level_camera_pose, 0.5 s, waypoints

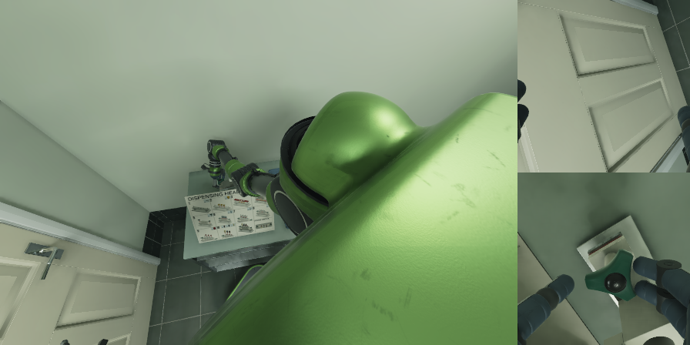R -232 873 544, 0 100 0, 20 0 98, 52, tips 0 -35 145, 12 33 147, -12 35 146. L -570 810 -163, -65 71 28, 65 71 -27, 126, tips 0 75 145, 12 -74 147, -12 -74 147. Base. Head -52 55. Camera 994, 0 82 57, 100 0 0
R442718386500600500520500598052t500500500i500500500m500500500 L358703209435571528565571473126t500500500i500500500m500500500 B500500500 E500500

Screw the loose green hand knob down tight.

R442718386500600500520500598043t500509500i500499500m500501500
